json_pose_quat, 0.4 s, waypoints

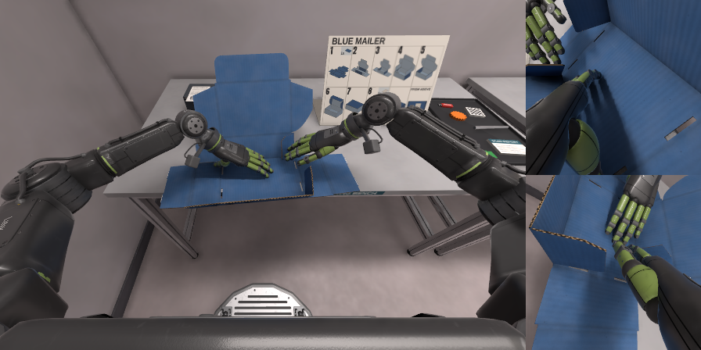R 481 -174 863, -2 -7 -100, 25 97 -8, 28, tips 55 104 74, 27 144 97, 4 150 106, -18 145 97, -40 123 85. L 480 81 812, 3 4 -100, 1 100 4, 96, tips -19 28 106, 27 -141 99, 6 -155 99, -17 -145 97, -39 -125 84. Base. Head 0 52. Camera 95 -1 1310, 62 0 -79, 0 -100 0
{"right": {"position": [0.481, -0.174, 0.863], "rotation": [0.005, -0.125, -0.991, 0.038], "gripper": 0.028, "thumb": [0.055, 0.104, 0.074], "index": [0.027, 0.144, 0.097], "middle": [0.004, 0.150, 0.106], "ring": [-0.018, 0.145, 0.097], "little": [-0.040, 0.123, 0.085]}, "left": {"position": [0.480, 0.081, 0.812], "rotation": [0.013, 0.008, 1.000, 0.018], "gripper": 0.096, "thumb": [-0.019, 0.028, 0.106], "index": [0.027, -0.141, 0.099], "middle": [0.006, -0.155, 0.099], "ring": [-0.017, -0.145, 0.097], "little": [-0.039, -0.125, 0.084]}, "base": [0.000, 0.000, 0.000], "head": [-0.001, 0.908]}

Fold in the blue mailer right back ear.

{"right": {"position": [0.491, -0.154, 0.853], "rotation": [0.005, -0.105, -0.994, 0.042], "gripper": 0.029, "middle": [0.005, 0.154, 0.101], "ring": [-0.018, 0.145, 0.096], "little": [-0.040, 0.123, 0.084]}, "left": {"position": [0.477, 0.083, 0.800], "rotation": [0.002, 0.010, 0.999, 0.030], "thumb": [-0.015, 0.023, 0.111], "index": [0.025, -0.139, 0.100], "middle": [0.008, -0.144, 0.112], "little": [-0.039, -0.125, 0.083]}}
